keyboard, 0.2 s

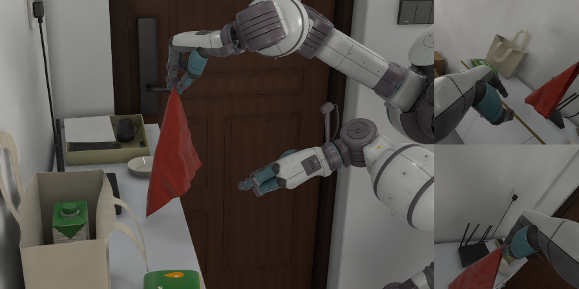R -86 387 1310, -35 91 24, -75 -42 51, 0, tips 21 49 154, 25 66 156, 9 56 78. L 86 583 1233, -75 50 43, 49 0 87, 20, tips 21 -30 153, 23 -86 155, 8 -54 93. Camera 1679, 1 37 93, 100 -1 0

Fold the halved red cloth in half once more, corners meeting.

-
